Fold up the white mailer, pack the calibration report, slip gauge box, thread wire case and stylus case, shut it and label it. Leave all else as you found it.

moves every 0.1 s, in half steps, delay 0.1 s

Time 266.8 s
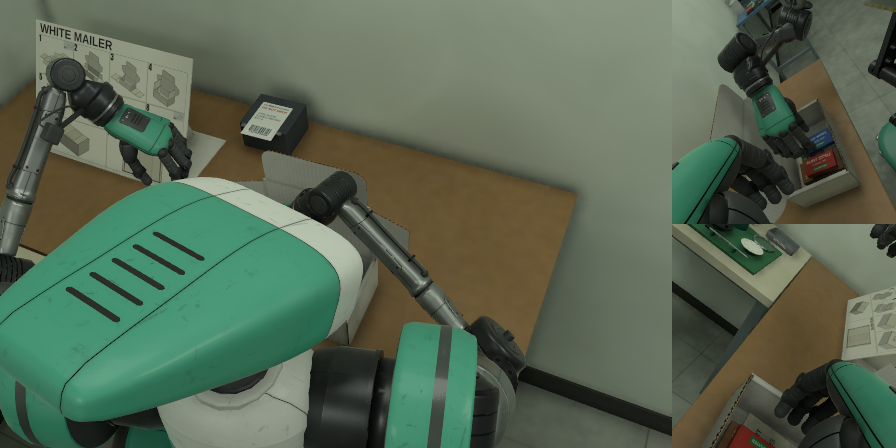C550 R462740432496600497408498540034t515524624i521572625m504574625r488572622l473574609e542725373 L416703448500600500402500521034t515477625i521429625m504429625r488428622l473426609e364700395

Rt500498500i501500500
B497503497
Ri500501500 B492509492
B487517486
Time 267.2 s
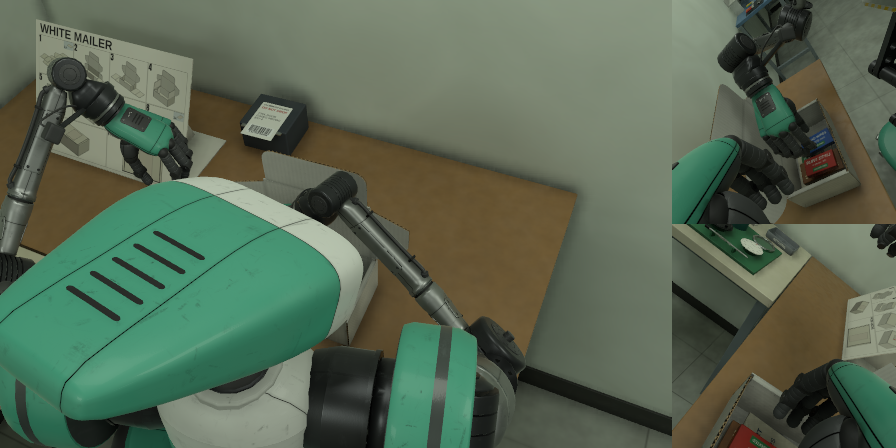C550 R462740432496600496409498540033t515523624i521571625m504572625r488572622l473574609e542725373 L417703448500600500402500522034t515477625i521429625m504429625r488428622l473426609e364700395

B482523482
B477528477
B474532474
B472534471
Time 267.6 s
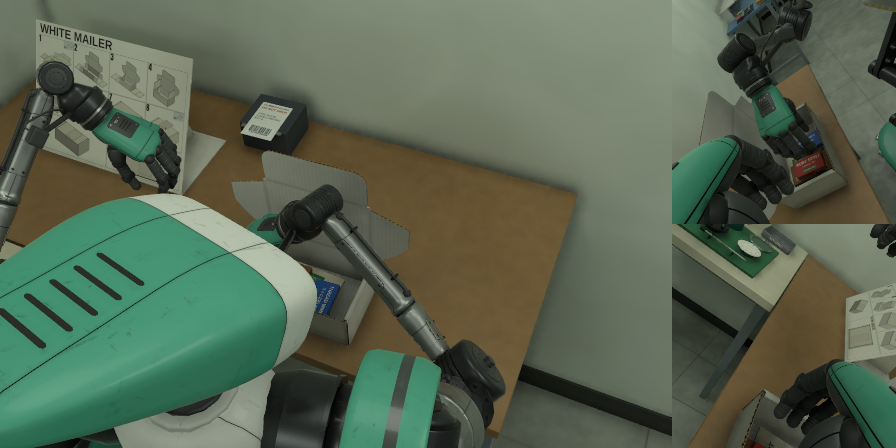C550 R455740426496600496411498546034t515522624i521571625m504572625r488571622l473574609e534725363 L411703444500600500404500527034t515477625i521429625m504429625r488428622l473426609e357700395

B471535470
B472536471
R500500500 B473534473
B475531475
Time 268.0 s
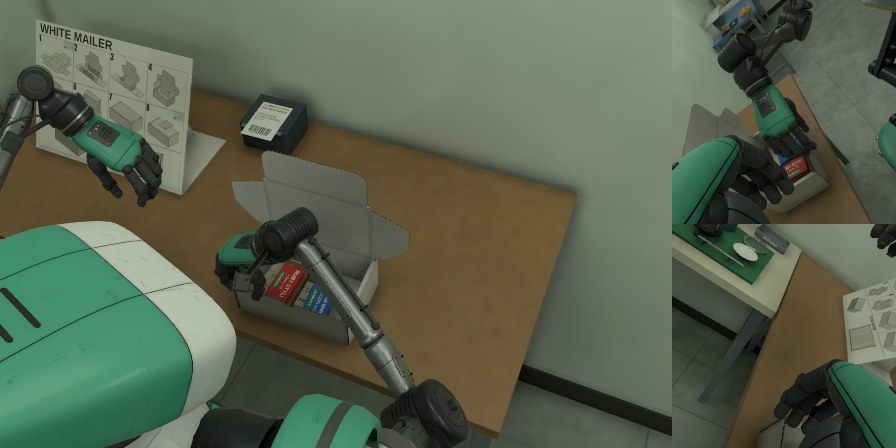C550 R446740418496600497415498553034t515522624i521571625m504572625r488571622l473574609e519725349 L404703440500600500406500535034t515477625i521429625m504429625r488428622l473426609e346700396

B479526478
B484521483
B488514488
hold
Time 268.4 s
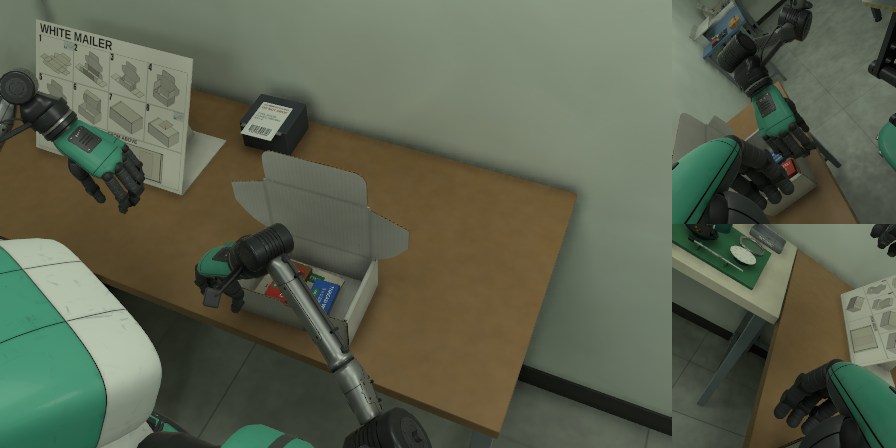C550 R439740413496600497419498558034t515522624i521571625m504572625r488571622l473574609e507725339 L398703437500600500409500541034t515477625i521429625m504429625r488428622l473426609e337700397

hold
hold
hold
hold
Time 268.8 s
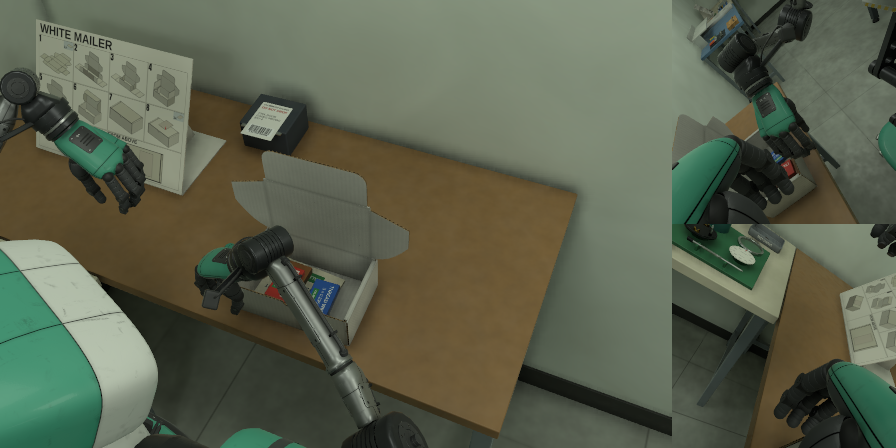C550 R440740412495600497419498559034t515522624i521571625m504572625r488571622l473574609e505725337 L399703437500600500409500541034t515477625i521429625m504429625r488428622l473426609e336700397

hold
hold
hold
hold
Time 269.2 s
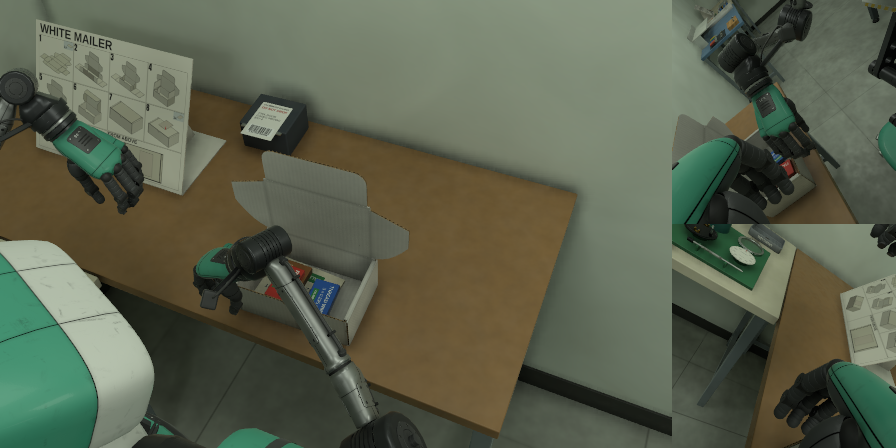C550 R439740412496600497419498558034t515522624i521571625m504572625r488571622l473574609e505725337 L398703437500600500409500541034t515477625i521429625m504429625r488428622l473426609e336700397

R538492498495516509500 L511508513490484499500e492490500
R576482495490532520500 L519518524478466496500e484482498
R595480494488540524500 L523522529474458495500e485484496
R595480494486540523500 L523520529475458493500e494496498
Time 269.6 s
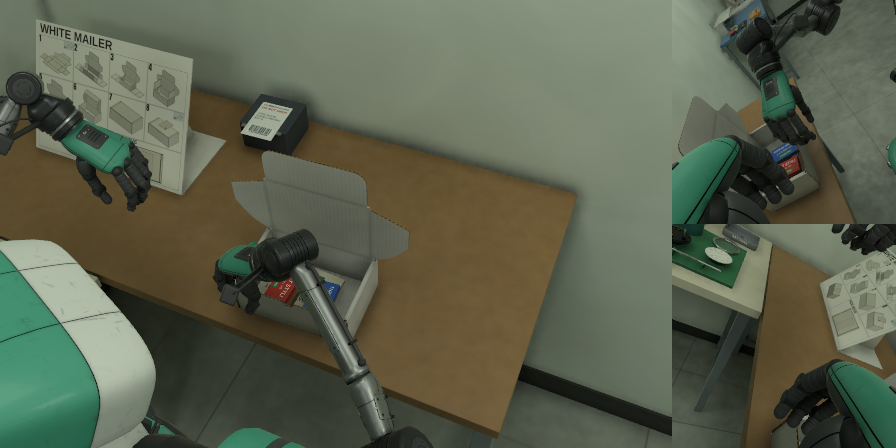C550 R449737412485599494429494570034t515522624i521571625m504572625r488572622l473574609e509726333 L401705440502599490404505526034t515477625i521429625m504429625r488428622l473426609e335698397

R592482496486540523500 L521522530475458493500
R590482495488540524500 L521524530472458495500
R590480495488540524500 L521522530474458495500
R591480493486538523500 L521522528474458495500
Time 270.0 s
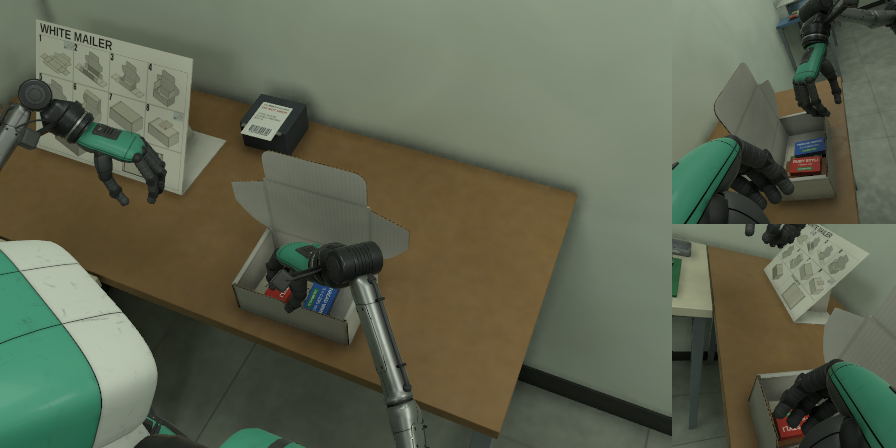C550 R468733410466594492454491589034t515522624i521571625m504572625r488571622l473574609e516728322 L406710446512595473401511494034t515477625i521429625m504429625r488428622l473426609e335699397

R591482493486538523500 L521524528474458495500e510520494
R590484495488540524500 L521524528474458495500e510522494
R591486501488540524500 L521522528476458496500
R587492507488540524500 L521524528476458496500
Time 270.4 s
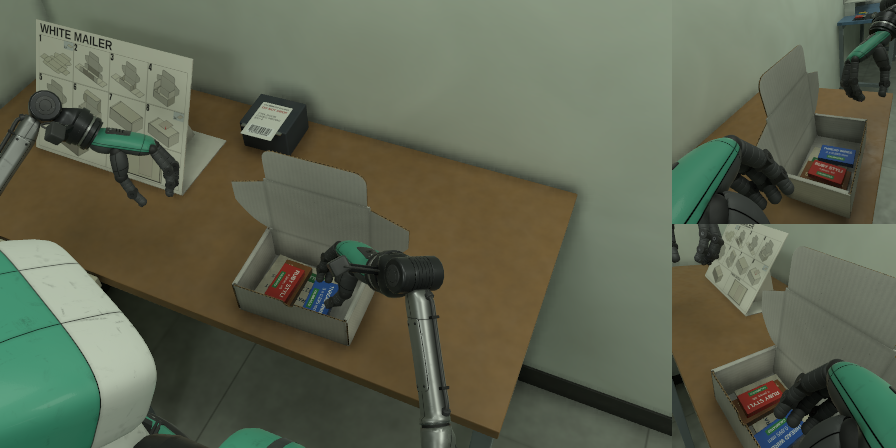C550 R489729410446584497487495599034t515522624i521571625m504572625r488571622l473574609e521727312 L412716452527587460409509458034t515477625i521429625m504429625r488428622l473426609e337704396

R583494514488538522500 L519524528475460493500
R582498520486538521500 L520524526475460493500
R580500525486540523500 L520524526474458495500
R580502527488540524500 L520524526474458495500
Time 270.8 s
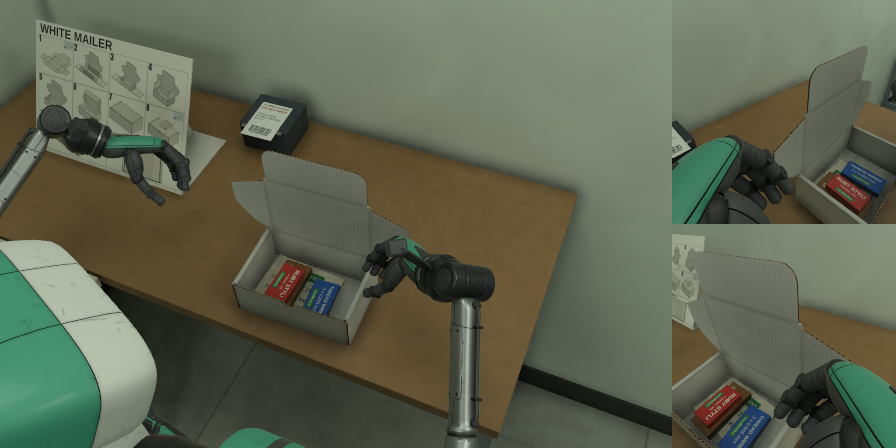C550 R504728413434575505512504599034t515522624i521571625m504572625r488571622l473574609e522726310 L416720457541579455424503435034t515477625i521429625m504429625r488428622l473426609e338706395

R577504529488540522500 L520524526474458495500
R577506531488540522500 L520524526474458495500
R572504534488538522500 L520524524474460495500
R562504539489534518500 L522524525476460496500
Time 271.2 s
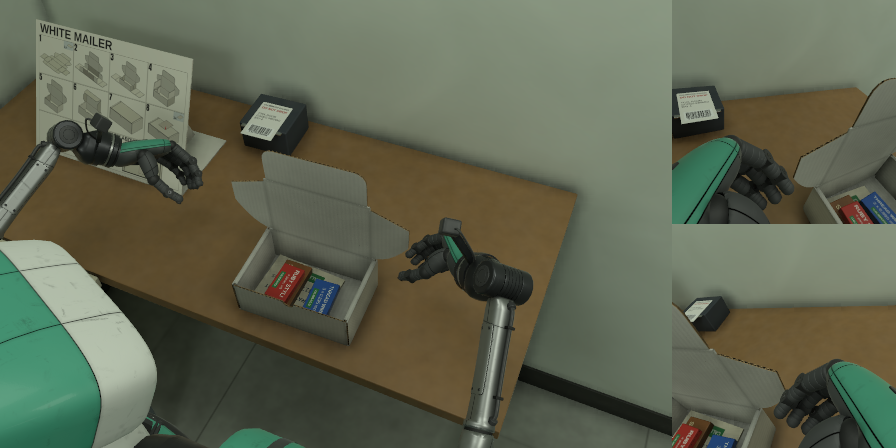C550 R520728421425564519538518591034t515522624i521571625m504572625r488571622l473574609e523725313 L421725463558568456447490416034t515477625i521429625m504429625r488428622l473426609e338709393

R534502559493524512500 L523520523478464496500
R506500570496514507500 L527516524480468497500
R495498550 L547514533484474498500
L564508538488480497500
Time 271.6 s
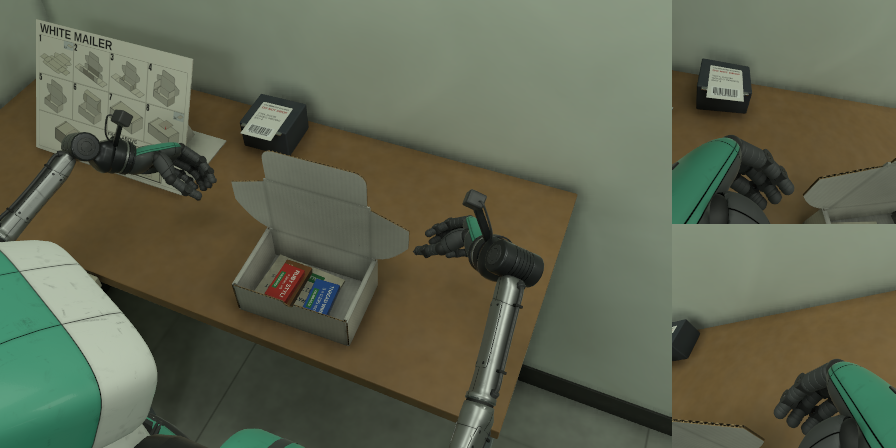C550 R526728433423558527549526583034t515522624i521571625m504572625r488571622l473574609e523722322 L427729468570560462469477408034t515477625i521429625m504429625r488428622l473426609e340711393

R499502502501502498500 L550502524
L521498508
L502498501
hold
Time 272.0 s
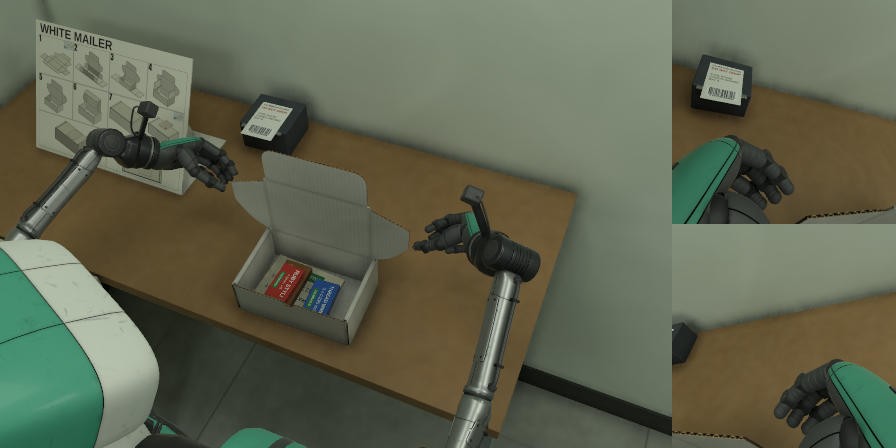C550 R527729434424558528550526582034t515522624i521571625m504572625r488571622l473574609e522721324 L436730473573558464475474407034t515477625i521429625m504429625r488428622l473426609e349711397

hold
hold
hold
R500498500
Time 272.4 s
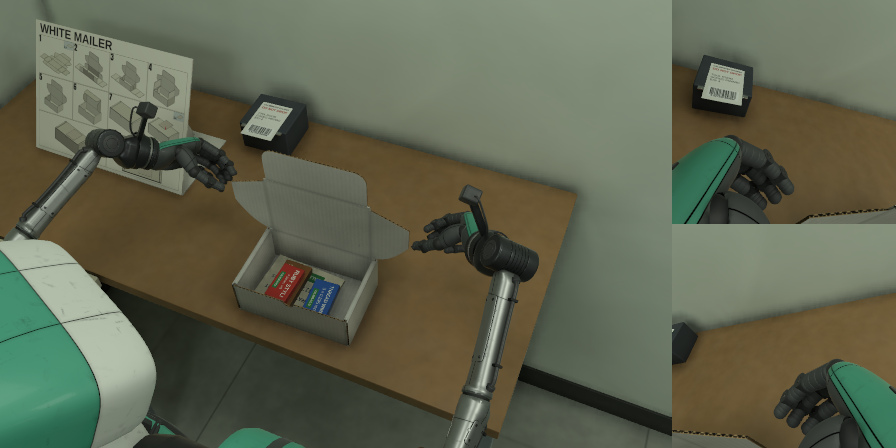C550 R526729434424558528550526582034t515522624i521571625m504572625r488571622l473574609e522721324 L435730473573558464475474407034t515477625i521429625m504429625r488428622l473426609e348712397

L498500499
hold
hold
hold
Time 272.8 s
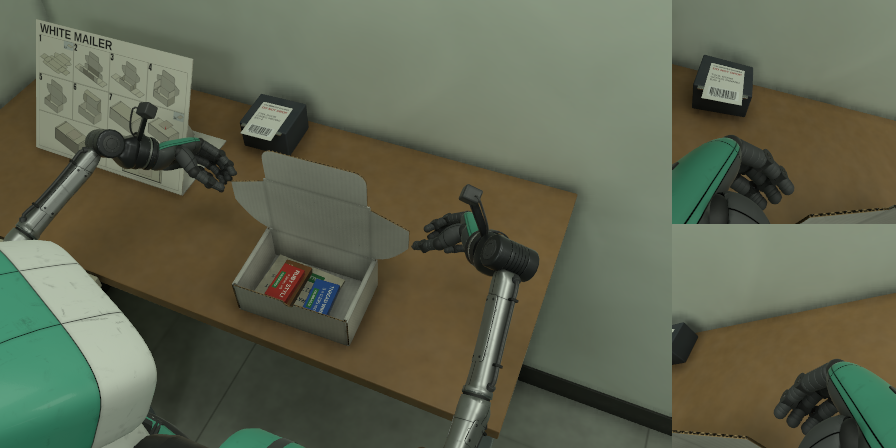C550 R526728434424558528550526582034t515522624i521571625m504572625r488571622l473574609e522721324 L435730473573558464475474407034t515477625i521429625m504429625r488428622l473426609e348712397

R481502507t500504500i500496500m500496500r500496500l500496500 L515502491t500496500i500504500m500504500r500504500l500504500
R463502515i500498500m500499500 L531504485t500495499i500502500m500501500
R453504521500502500500t500501500m500499500r500498500l500498500 L538506481t500498500m500501500r500502500l500502500
R458504518t499500500i500499500r500499500l500499500 L535504485t500498500i500501500r500501500l500501500
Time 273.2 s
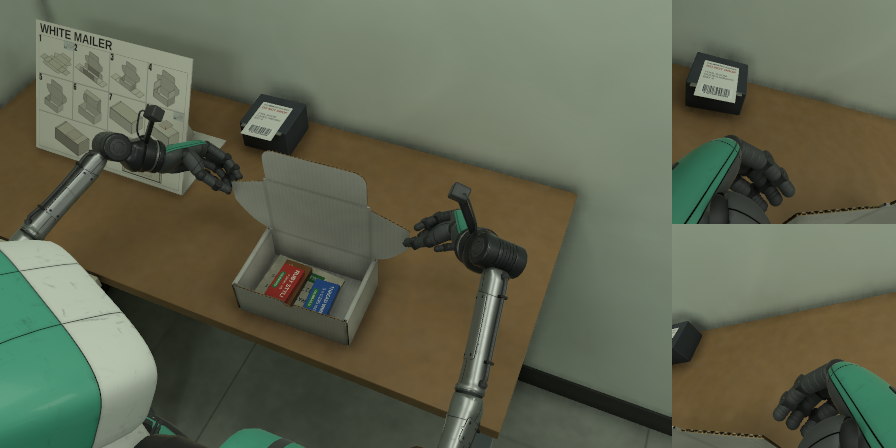C550 R521729436424558528550526582029t515525624i521569625m504570625r488568622l473571609e521722325 L439731471573558464475474407028t515474624i521431625m504431625r488431622l473430609e349712397

R474502512t500505499i500496499m500498500 L523502490t500493499i500504500m500502500
R493500504t500499500i500501500m500501500 Lt500499500i500501500m499500500
R500500500t500504500i500498500m500499500 L501500498t500502500m500502500
Rt500499501i500500501m500498501r500498500l500498500 Lt500500501i500502500m500502500r500503500l500503500
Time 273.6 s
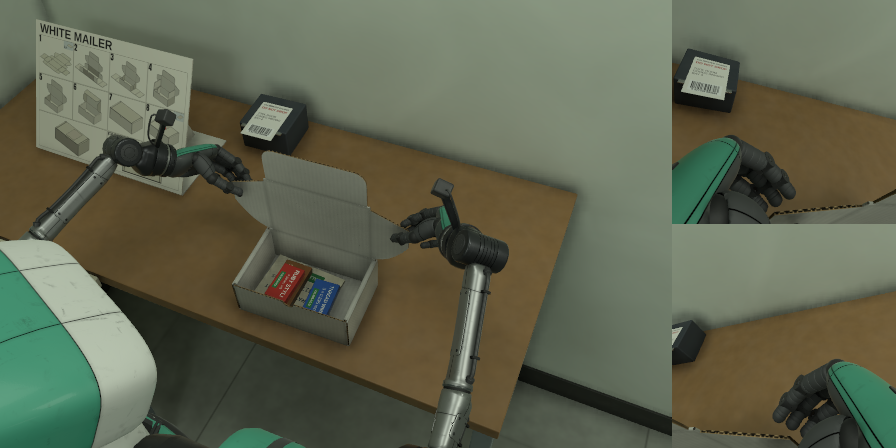C550 R517729438424558529551526582027t515527624i521568625m504570625r488568622l473570609e519723326 L443731469573558464475474407025t515472624i521433625m504431625r488432622l473430609e351713397

Rt500503500i500496500m500496500r500495500l500495500 Lt500497500i500504500m500505500r500505500l500505500
Rt500503500i500495500m500495500r500495500l500495500 Lt500496500i500505500m500505500r500506500l500505500
Rt500504500i500495500m500494500r500495500l500495500 Lt500495500i500505500m500505500r500506500l500505500
Rt500503500i500495500m500495500r500495500l500495500 Li500505500m500505500r500506500l500505500
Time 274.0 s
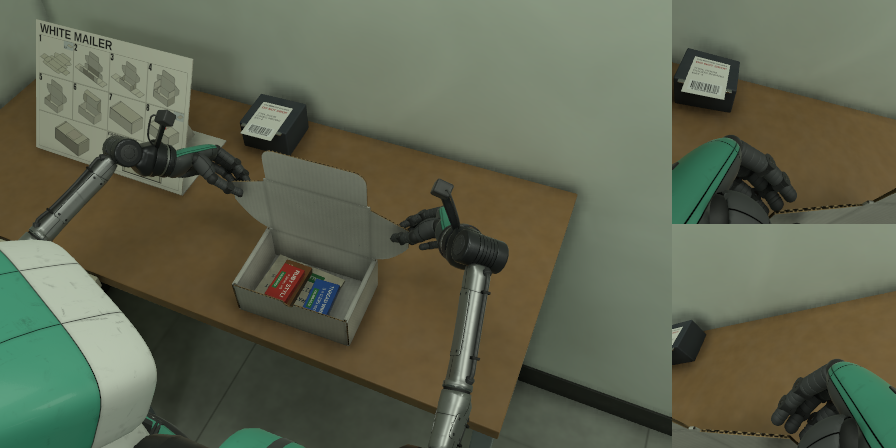C550 R517729438424558529551526582019t515530624i521563625m504565625r488563622l472565609e519723326 L443731469573558464475474407017t515469624i521437625m504437625r488437622l473435609e351713397

Rt500503500i500495500m500495500r500495500l500495500 Lt500496500i500505500m500505500r500506500l500505500
Rt500503500i500495500m500495500r500495500l500495500 Lt500496500i500505500m500505500r500506500l500505500
Rt500504500i500495500m500495500r500494500l500495500 Lt500499500i500505500m500505500r500501499l500505500
Rt500504500i500495500m500494500r500499500l500495500 Lt500500499i500505500m500505500l500505500
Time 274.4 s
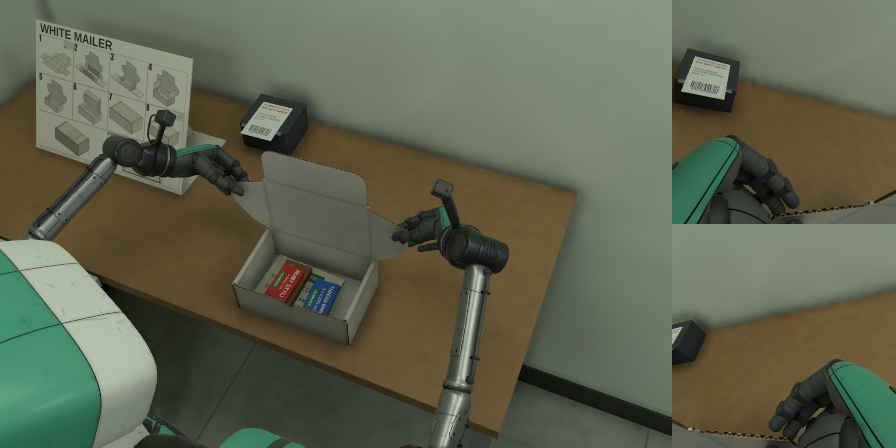C550 R517729438424558529551526582010t515533624i521557626m504558626r487557622l472559609e519723326 L443731469573558464475475407008t515466625i521443626m504443625r488443623l473442609e351713397

Rt500499500i500494500m500494500l500495500 Li500506500m500505500l500505500
Rt500502500i500497500m500499500r500498499l500495500 Lt500496499i500501499m500500499l500504500
Rt500507498i500498499m500500499 Lt501490498i500503498m500500499l500503500
Rt501513496i500497497m500499498 Lt501485496i500504497m500501498r500501500
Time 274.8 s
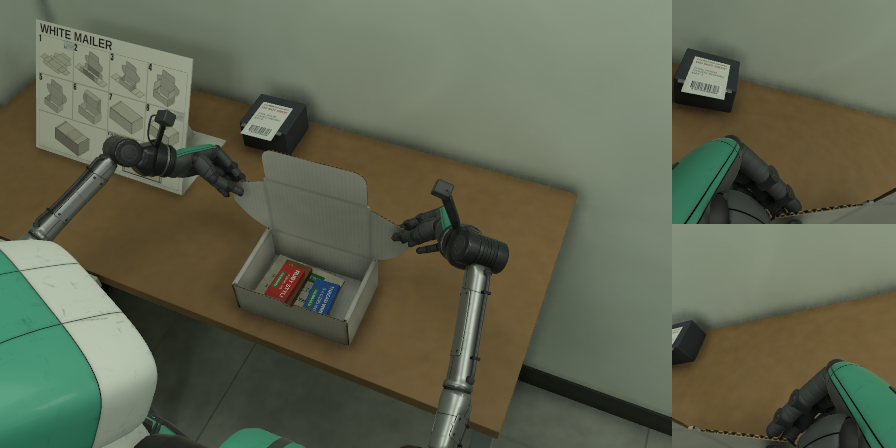C550 R517729438424558529551526582004t515533625i521552626m504554626r487556622l472553609e519723326 L443731469573558464475475407003t515465624i521449625m504446625r488442621l473448609e351713397

Rt501515495i500495497m500497498r501497499 Lt501486496m500504498
R499500498500502500500 L499498498499498502500i499505498m500505498r500503499
R494498490499514498500m500496498r501496498l500499500 L496500491501486504500t501489496i499506498
R490498483497526495500 L493500481502474507500m501506498r500503499
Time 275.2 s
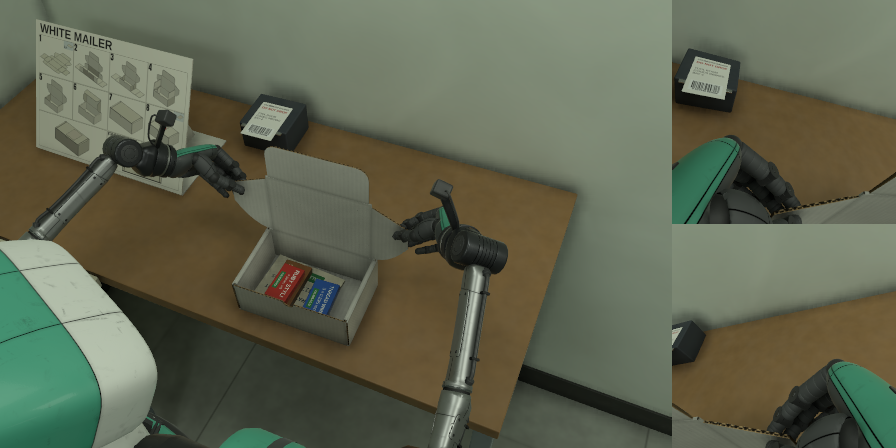C550 R517729438425559530552526581000t516537624i521550624m504554625r488557622l472552609e519723326 L443731469573559466477474406000t515461624i521448624m504445625r488442622l473449609e351713397

R485498477496530493500i499496499 L493500473502470509500
R483498477496530491500r500497499 L493500471502468509500
R482498481496530491500 L497502472502468507500
R480500482498530493500 L501502473502470507500e483504487
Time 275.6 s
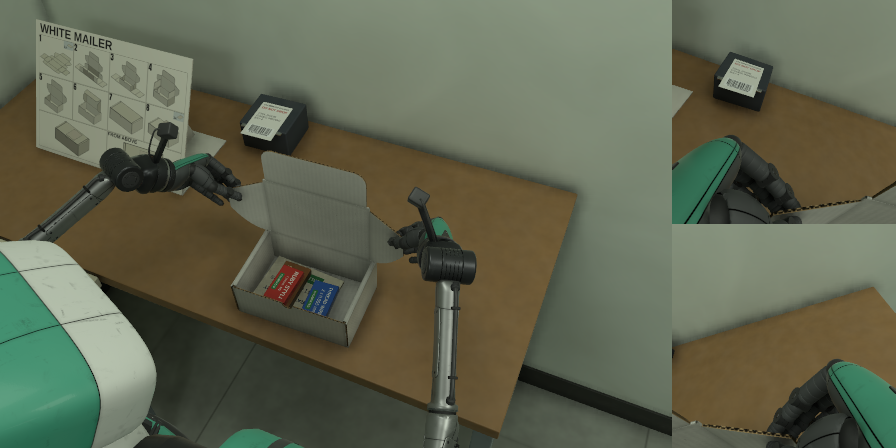C550 R514729434437564544570523567000t515537624i521550624m504554625r487558622l472551609e517728319 L442731465575564484500476403000t515462624i521450624m504446625r487442622l473449609e344714393

R472500480497530495500r501495498 L504504468502470507500
R468500481497528495500 L506504462502472507500
R474500489497516495500 L505504472501482504500
L505504489
